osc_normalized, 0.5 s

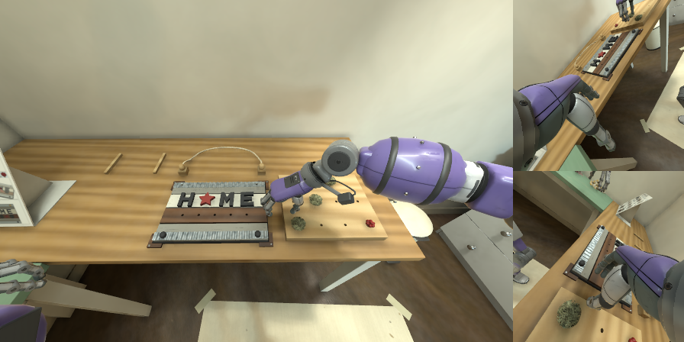R 419 -73 61, 0 1 -100, 0 100 1, 51, tips 15 14 125, 23 80 125, 6 80 126, -10 40 66. L 191 458 108, 0 0 -100, -86 50 0, 93, tips 15 8 124, 21 -98 127, 4 -102 125, -12 -103 122. Base. Head 0 47. Camera 162 0 500, 69 0 -73, 0 -100 0

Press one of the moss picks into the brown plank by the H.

[-0.090, -0.296, -0.003, -0.009, -0.008, 0.012, -0.12, 0.000, 0.000, 0.000, 0.000, 0.000, 0.000, 0.000, 0.000, 0.000, 0.000, 0.000, 0.000, 0.000, 0.000, 0.000, 0.000, 0.000, 0.000, -0.95, 0.000, 0.000, 0.000, 0.000, 0.000, 0.000, 0.000, 0.000, 0.000, 0.000, 0.000, 0.000, 0.000, 0.000, 0.000, 0.000, 0.000]
